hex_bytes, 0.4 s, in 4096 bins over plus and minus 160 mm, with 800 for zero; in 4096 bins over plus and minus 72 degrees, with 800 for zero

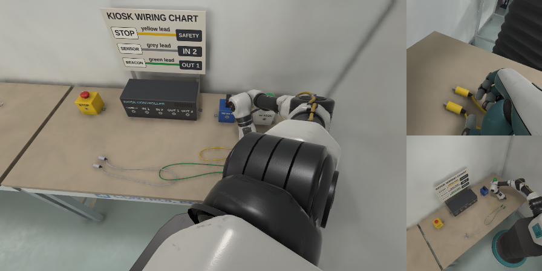R 236 690 438, 42 91 -1, -2 0 -100, 15, tips 17 26 107, 17 68 108, 6 43 74, -10 40 66, -21 39 60. Base. Head -57 53. Camera 727, 0 80 60, 100 0 0

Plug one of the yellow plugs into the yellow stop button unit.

88E8058AE7F87FE80CD98800800800800800800800800800800800800800800800800800800800800
